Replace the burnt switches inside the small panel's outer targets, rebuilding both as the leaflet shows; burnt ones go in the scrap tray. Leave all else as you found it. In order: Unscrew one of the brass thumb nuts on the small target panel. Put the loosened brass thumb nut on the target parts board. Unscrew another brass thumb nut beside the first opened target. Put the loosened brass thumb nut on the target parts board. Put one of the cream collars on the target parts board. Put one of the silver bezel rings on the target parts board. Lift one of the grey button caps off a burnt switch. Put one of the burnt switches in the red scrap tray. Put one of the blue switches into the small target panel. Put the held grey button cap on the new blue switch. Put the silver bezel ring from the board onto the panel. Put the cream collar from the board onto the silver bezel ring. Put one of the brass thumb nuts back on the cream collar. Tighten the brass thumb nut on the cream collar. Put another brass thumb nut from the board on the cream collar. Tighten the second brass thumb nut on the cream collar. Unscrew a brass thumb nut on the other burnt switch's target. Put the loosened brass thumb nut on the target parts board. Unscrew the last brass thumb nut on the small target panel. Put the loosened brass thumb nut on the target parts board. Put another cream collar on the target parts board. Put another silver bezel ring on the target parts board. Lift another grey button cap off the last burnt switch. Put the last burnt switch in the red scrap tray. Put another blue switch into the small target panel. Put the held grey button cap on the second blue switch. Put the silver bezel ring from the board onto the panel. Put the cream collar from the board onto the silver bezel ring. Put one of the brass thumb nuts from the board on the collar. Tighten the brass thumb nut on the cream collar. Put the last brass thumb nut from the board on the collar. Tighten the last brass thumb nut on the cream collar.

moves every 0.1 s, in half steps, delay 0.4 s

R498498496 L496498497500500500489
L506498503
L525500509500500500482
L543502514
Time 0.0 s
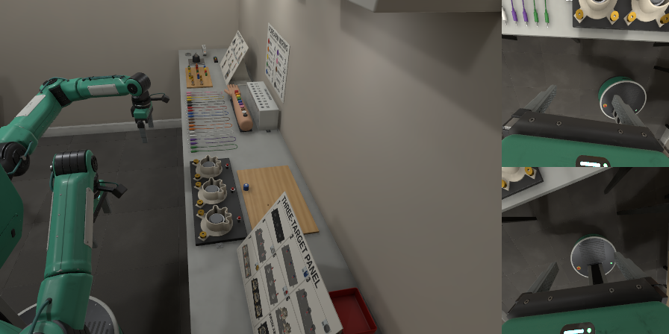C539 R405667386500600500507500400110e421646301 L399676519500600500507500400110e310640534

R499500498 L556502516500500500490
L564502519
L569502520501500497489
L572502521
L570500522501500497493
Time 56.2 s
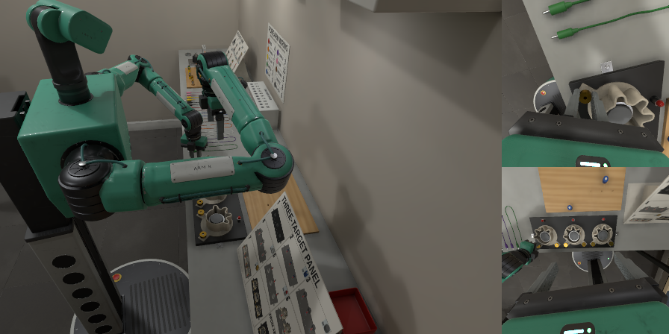C539 R476636469500600500536500407110e516614392 L443721534500600500599500488022e374633587

hold
hold
L497484495
L498468496500504500500
L498450496499512498500
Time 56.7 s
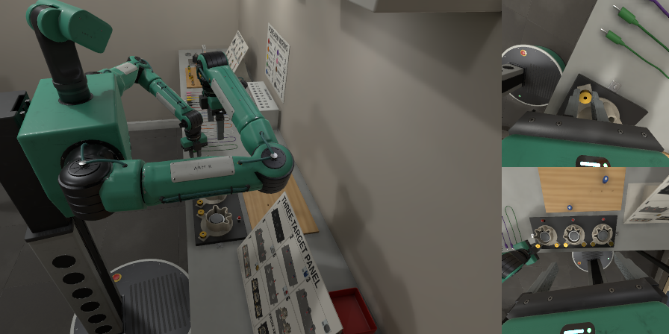C539 R476636469500600500536500407110e516614392 L443721534500600500585500552022e373634587

L504440500500522500500
L528440492500544500500
L550450483500562500500e555490501
L563470478500572500500
L565486477500574500500
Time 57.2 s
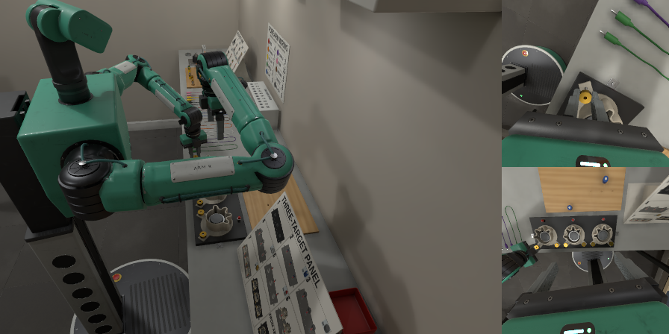C539 R476636469500600500535500407110e516614392 L443715534500600500587500549022e372632587

L561496479500574500500
L562496481502574499500
L561496482502574499500
L561496482500574500500e565498486
L558496481500574500500e561496484
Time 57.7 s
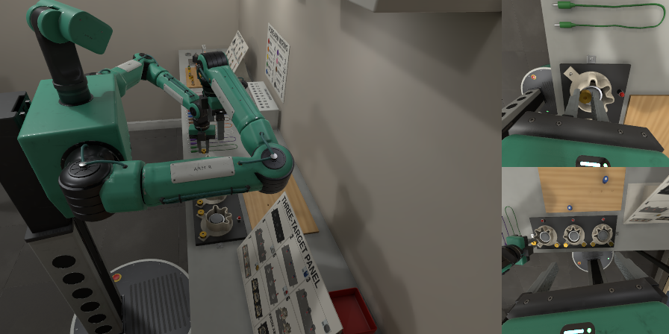C539 R476636469500600500535500406110e516614392 L457705530500600499599500489022e388631587

L558496481499574498500e561496482
L556498482499574498500e558498481
L559498483502576499500e559500478
L560498480502574499500e560500476
L560504478500574500500e560500473
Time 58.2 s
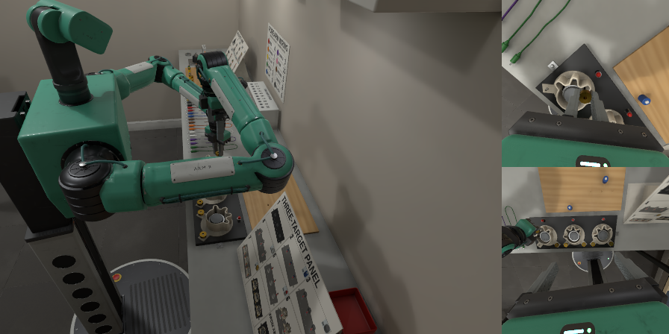C539 R476636469500600500536500407110e516614392 L472705527499600500575500434022e401631584

L563516478500574500500
L562526481499572498500
L543542487499564498500
L524550494501552497500
L505546497502532499500
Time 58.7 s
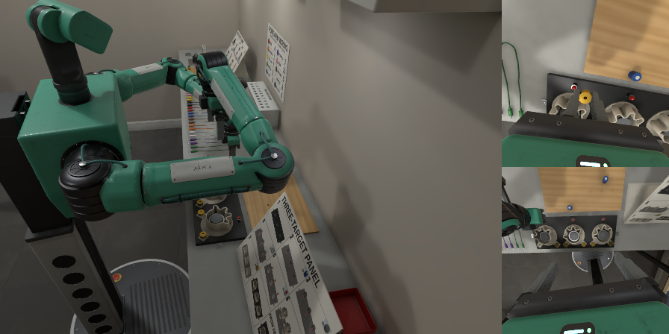C539 R476636469500600500536500407110e516614392 L488706522499600500515500401022e417631578

L496534497502514499500
L496516497
hold
L499498498500500500500
hold
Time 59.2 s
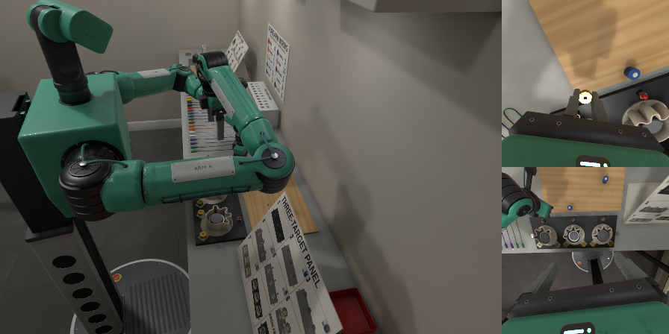C539 R476636469500600500535500407110e516614392 L498717519500600500464500407022e426636572

L499500498
L499506498e507500496
L499514498e508502494
L500520500
L500522500
L497520499
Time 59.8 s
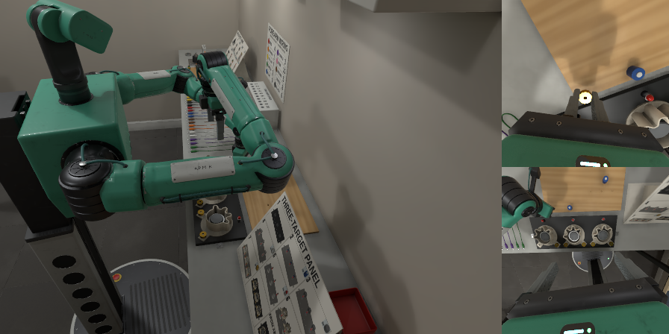C539 R476636469500600500536500407110e516614392 L498720519500600500462500407022e426637572

L497516499
hold
L499506498
hold
hold
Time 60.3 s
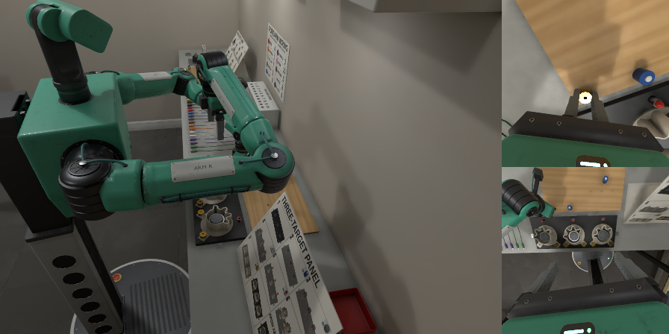C539 R476636469500600500536500407110e516614392 L498725520500600500463500407022e426639571

L497504499
L497502499500500500515
L497500499500500500510
hold
hold
hold
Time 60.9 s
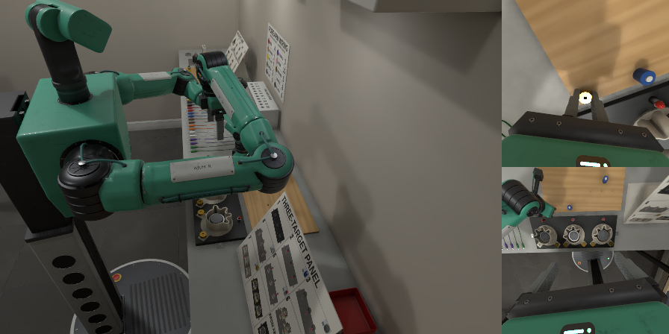C539 R476636468500600500536500407110e516614392 L498725520500600500463500407022e426639571

hold
hold
hold
L500486500
L498470501500504500500
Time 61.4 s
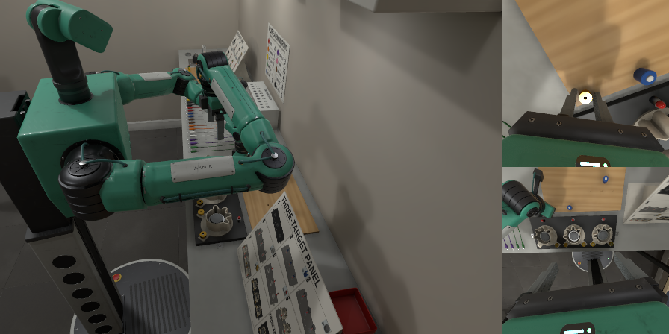C539 R476636468500600500535500407110e516614392 L498725520500600500463500407032e426639571

L498452501500520500500
L496442497500540500500
L491436496500558500500
L485440492500570500500e497462511
L474450489500576500500e492464511
L464462487501576502500
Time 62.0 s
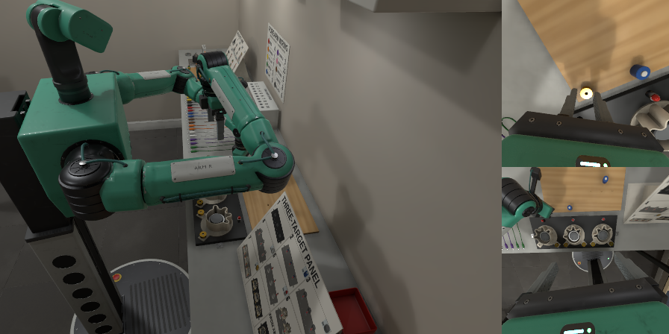C539 R476636469500600500536500407110e516614392 L498720520500600500457500410032e425637572

L456474485501576502500
L453488484500576500500
L454494486500576500500
L455498487500576500500e485488510
L456498489500576500500
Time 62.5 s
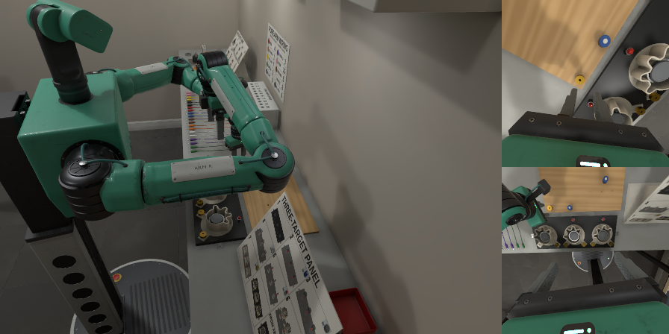C539 R476636469500600500536500407110e516614392 L492705518500600500409500459032e421627576

L458498488500576500500
L458498488500576500500
L457500486500576500500
L457500486500574500500e488490506
L457500486501576502500
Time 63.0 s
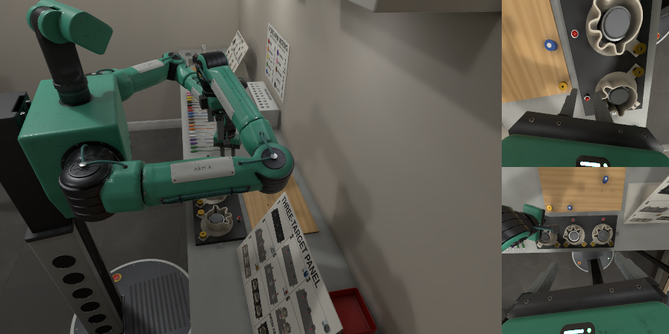C539 R476636469500600500535500407110e516615392 L480705515500600500404500528032e416625579

L459498485500576500500
L459498485500574500500
L454498486500574500500
L452498486500576500500e488490504
L450498486500576500500e487488505
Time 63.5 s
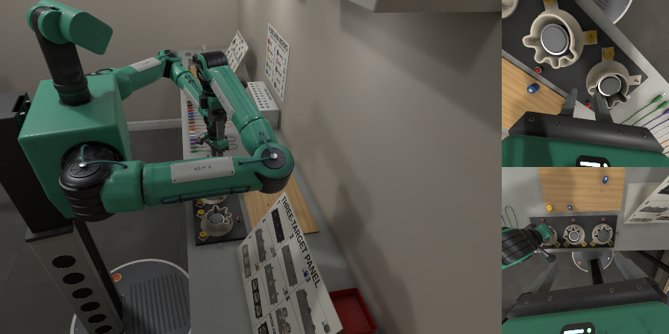C539 R476636469500600500536500407110e516615392 L469705513500600500440500580032e412623581

L450500486500576500500e487492505
L451512485500574500500e492500502
L457528486500574500500e497508499
L471540492500570500500
L485548497500560500500
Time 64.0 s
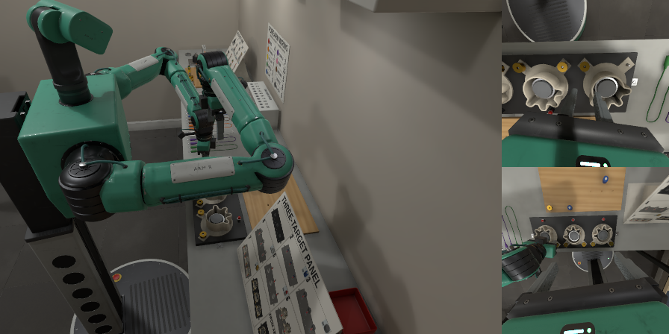C539 R476636469500600500535500407110e516614392 L456705509500600500513500599032e407621583

L494542497500538500500
L498532496500518500500
L500516496
L499504498
L499498498
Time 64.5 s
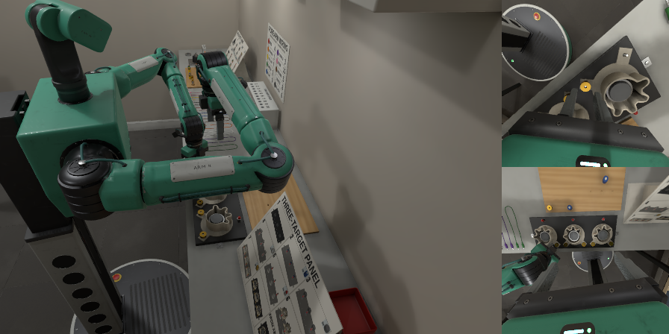C539 R476636469500600500536500407110e516614392 L448713507500600500565500576032e407623583

hold
L499500498
L499510498
L496520497
L496524497
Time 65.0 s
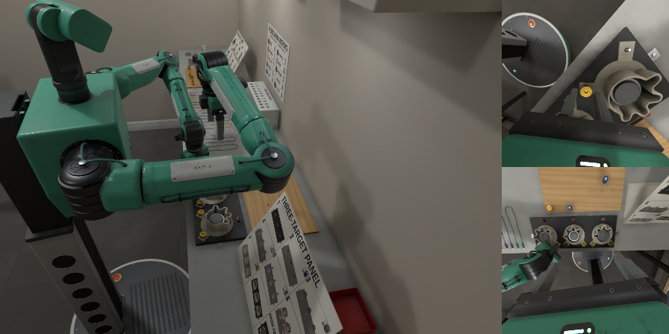C539 R476636469500600500535500407110e516614392 L448718507500600500571500570032e408625582

L498524496
L500514496
hold
L499498498
hold
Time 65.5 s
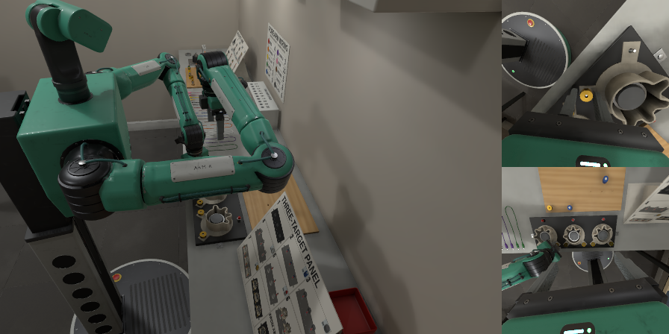C539 R476636469500600500535500407110e516614392 L448723507500600500571500570032e409628581

L499498498502500499468
hold
hold
hold
hold
hold
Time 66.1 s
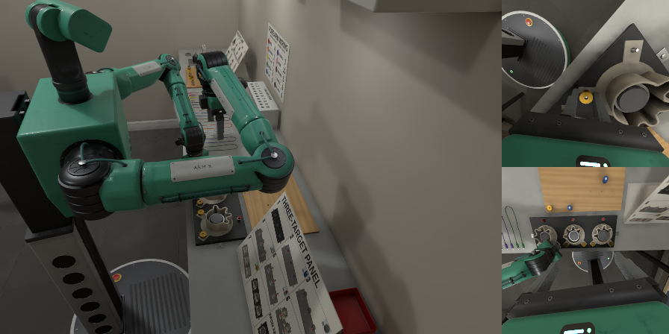C539 R476636469500600500536500407110e516614392 L449724507501600500571499570024e409629581

L495498496498456501500
L495498496498410501500
L495498496498390501500
L495498496498388501500e485524501
L495498496500388500500e488522502
L497498495500390500500e487524500
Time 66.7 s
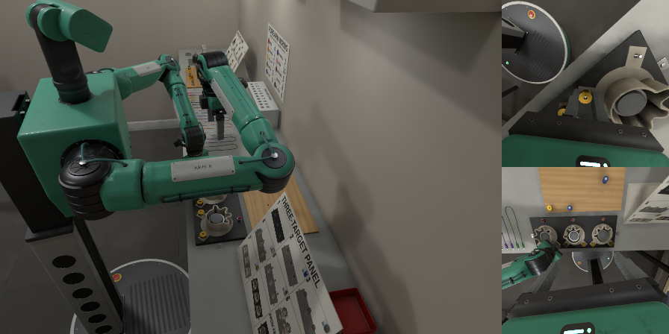C539 R476636469500600500536500407110e516614392 L449724507501600500555499584023e409630581

L497498495500390500500
L497498495500390500500
L498498496500390500500
L498498496500388500500
L498498496500388500500e487520498
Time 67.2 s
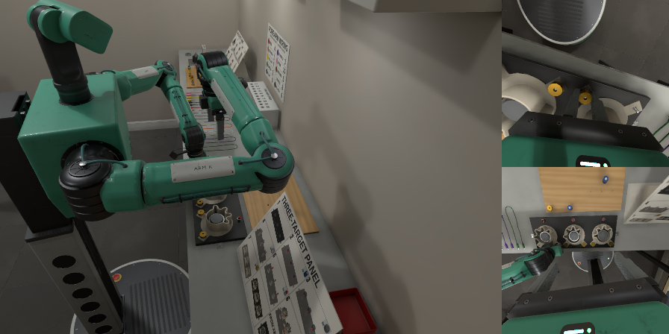C539 R476636469500600500535500407110e516614392 L448724507500600500457500590022e404636582

L498498496500390500500e490518498
L498498496500388500500e487522498
L498498496500390500500e485524497
L498498496500390500500e485522497
L498498496500390500500e487522496
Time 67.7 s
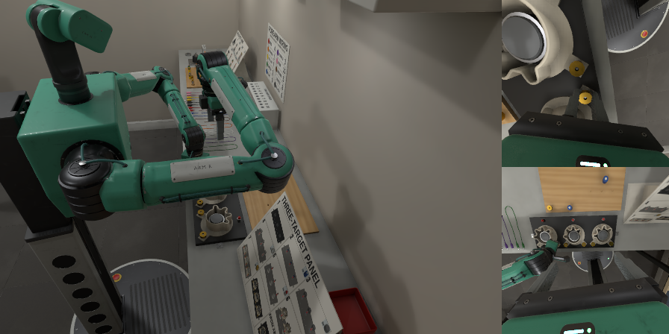C539 R476636469500600500535500407110e516614392 L449724507500600500401500511022e400643581

L498498496500390500500e487522496
L498498496500390500500e487522496
L498498496500390500500e487524496
L497498495500390500500e487524496
L497498495500390500500e487524493
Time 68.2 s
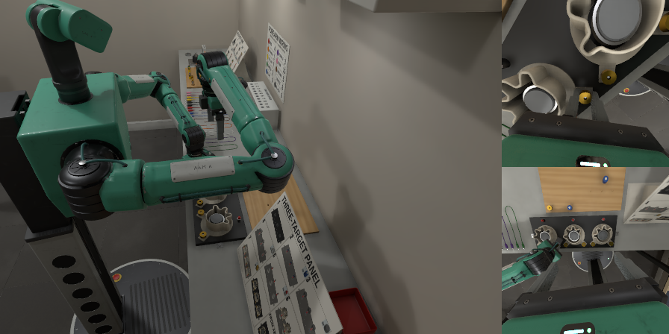C539 R476636469500600500536500407110e516614392 L449724507500600500438500421022e396649581

L497498495500392500500e487524493
L497498495500390500500e487524493
L497498495500390500500e486524491
L497498495500390500500e488524490
L497498495500390500500e488526490
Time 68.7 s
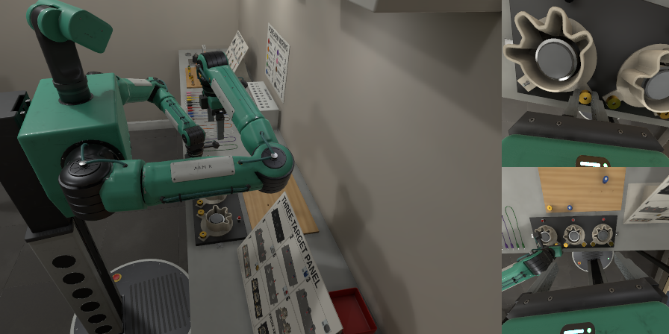C539 R476636469500600500536500407110e516614392 L449724507500600500535500406022e392655579

L497498495500390500500e487528489
L497498495500398500500e489526488
L497498495500436500500e494516492
L497498495500476500500
hold
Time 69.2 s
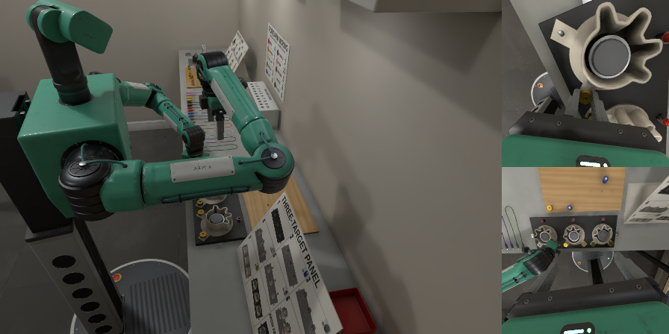C539 R476636469500600500535500407110e516614392 L449723508500600500600500491022e387662577

hold
L497498495500502500515
L497498495500502500510
hold
hold
